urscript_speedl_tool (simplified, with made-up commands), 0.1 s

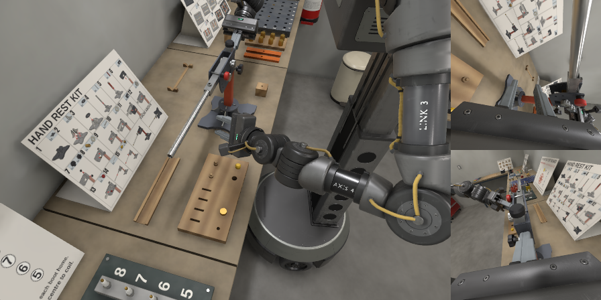R 25 508 838, -30 42 -85, -94 0 33, 0. L -8 593 587, -59 36 72, 11 -85 51, 34. Base. Camera 771, 1 77 64, 100 -1 0

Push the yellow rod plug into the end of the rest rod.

right: speedl(in_tool([0.000, 0.000, 0.000, 0.00, 0.00, 0.00]), a=5)
right: rq_move(255)
left: speedl(in_tool([-0.044, -0.057, 0.014, 0.34, -0.18, 0.45]), a=5)
left: rq_move(177)
set_base([0.000, 0.000, 0.00])
